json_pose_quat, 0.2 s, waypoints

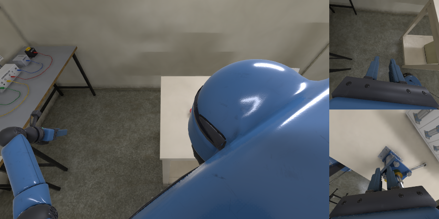R 51 -766 169, 0 0 -100, 3 -100 0, 18. L 722 10 207, 31 -48 -82, -84 -54 0, 30. Base. Head -48 52. Camera 80 -55 876, 41 -46 -79, -74 -67 0
{"right": {"position": [0.051, -0.766, 0.169], "rotation": [0.000, -1.000, -0.015, 0.000], "gripper": 0.018}, "left": {"position": [0.722, 0.010, 0.207], "rotation": [0.144, 0.838, -0.456, 0.263], "gripper": 0.030}, "base": [0.000, 0.000, 0.000], "head": [-0.839, 0.908]}

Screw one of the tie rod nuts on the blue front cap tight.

{"right": {"position": [0.060, -0.757, 0.169], "rotation": [0.000, -0.980, -0.197, 0.000]}, "left": {"position": [0.722, 0.009, 0.207]}, "head": [-0.837, 0.908]}
